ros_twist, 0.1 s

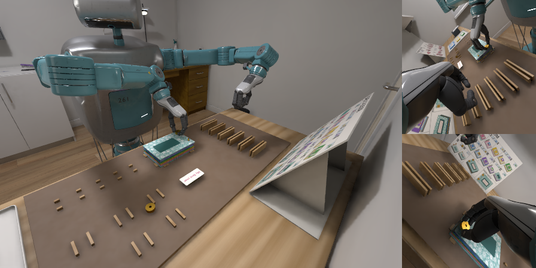R 429 46 861, 0 0 -100, 99 16 0, 15, tips 11 31 124, 25 60 125, 6 61 125. L 572 257 942, 0 0 -100, -1 100 0, 2, tips 18 -35 106, 18 -59 108, 6 -44 74. Base. Camera 932 -350 1230, -59 62 -52, 71 70 4

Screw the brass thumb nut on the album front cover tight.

right_twist: {linear: {x: 0.000, y: 0.000, z: 0.000}, angular: {x: -0.02, y: -0.01, z: -0.89}}
right_gripper: {position: 0.000}
right_thumb: {thumb_x: 0.000, thumb_y: 0.000, thumb_z: 0.000}
right_index: {index_x: 0.000, index_y: 0.000, index_z: 0.000}
right_middle: {middle_x: 0.000, middle_y: 0.000, middle_z: 0.000}
left_twist: {linear: {x: 0.000, y: 0.000, z: 0.000}, angular: {x: 0.00, y: 0.00, z: 0.00}}
left_gripper: {position: 0.002}
left_thumb: {thumb_x: 0.000, thumb_y: 0.000, thumb_z: 0.000}
left_index: {index_x: 0.000, index_y: 0.000, index_z: 0.000}
left_middle: {middle_x: 0.000, middle_y: 0.000, middle_z: 0.000}
cmd_vel: {linear: {x: 0.000, y: 0.000}, angular: {z: 0.00}}
